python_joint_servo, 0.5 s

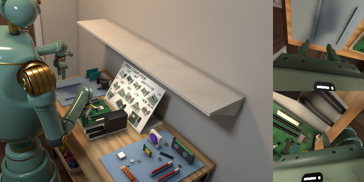R joints 9 1 -34 107 57 -141 137, 331 -72 40, 1 -1 -100, -74 -67 0, 24. L joints 16 48 -15 112 100 -132 76, 384 360 131, 0 0 -100, 0 -100 0, 58. Torso joints 388. Base. Camera -188 -1030 964, 58 62 -53, 78 -62 11
right.servo_j([0.159, 0.017, -0.595, 1.862, 1.003, -2.461, 2.400])
right.gripper.move(0.024)
left.servo_j([0.287, 0.836, -0.261, 1.958, 1.741, -2.312, 1.321])
left.gripper.move(0.058)
torso.move(0.388)
base.move(0.000, 0.000, 0.000)

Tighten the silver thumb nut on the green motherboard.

right.servo_j([0.324, 0.212, -0.823, 1.865, 1.209, -2.369, 1.647])
left.servo_j([0.286, 0.835, -0.262, 1.957, 1.740, -2.312, 1.321])
